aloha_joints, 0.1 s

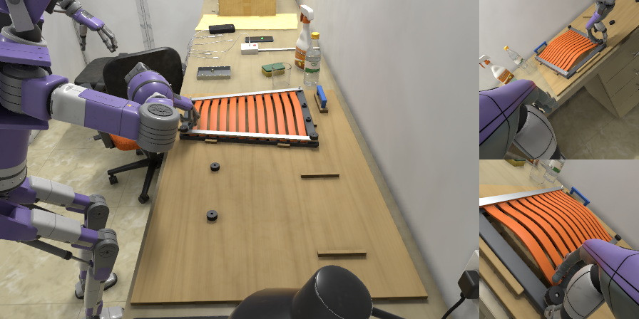R joints 102 38 -87 128 35 -96 95, 466 -75 830, 0 0 -100, 99 -14 0, 34, tips 14 22 125, 24 71 125, 6 72 125, -10 40 66. L joints 98 127 -62 135 123 -53 -30, 297 362 984, 0 1 -100, -83 56 0, 96, tips 15 12 123, 21 -106 124, 4 -106 125, -13 -107 122. Torso joints 349. Base. Camera 192 -1105 1479, 33 72 -61, 90 -44 -3
[1.711, 2.223, -1.085, 2.355, 2.152, -0.919, -0.528, 1.00, 0.015, 0.012, 0.123, 0.021, -0.106, 0.124, 0.004, -0.106, 0.125, -0.013, -0.107, 0.122, 1.788, 0.669, -1.527, 2.233, 0.616, -1.667, 1.655, 0.35, 0.014, 0.022, 0.125, 0.024, 0.071, 0.125, 0.006, 0.072, 0.125, -0.010, 0.040, 0.066, 0.349, 0.000, 0.000, 0.000]

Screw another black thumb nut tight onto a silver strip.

[1.711, 2.223, -1.084, 2.356, 2.152, -0.919, -0.528, 1.00, 0.015, 0.012, 0.123, 0.021, -0.106, 0.124, 0.004, -0.106, 0.125, -0.013, -0.107, 0.122, 1.837, 0.691, -1.461, 2.268, 0.704, -1.715, 1.632, 0.36, 0.015, 0.022, 0.125, 0.024, 0.072, 0.125, 0.006, 0.071, 0.125, -0.010, 0.041, 0.066, 0.349, 0.000, 0.000, 0.000]
